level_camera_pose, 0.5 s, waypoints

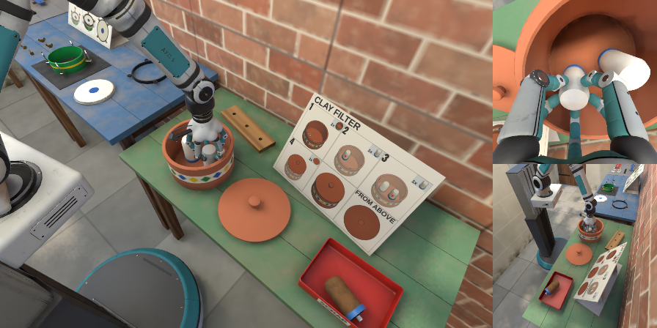R -126 690 605, 0 100 0, 38 0 92, 46, tips 0 -30 146, 27 -9 146, 18 25 146, -20 27 146, -32 -10 146. Base. Camera 805, 0 78 62, 100 0 0
R469673401500600500538500592046t500500500i500500500m500500500r500500500l500500500 B500500500

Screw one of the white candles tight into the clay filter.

R468673402500600500599500513031t499512495i490502496m491491495r507481492l516508492
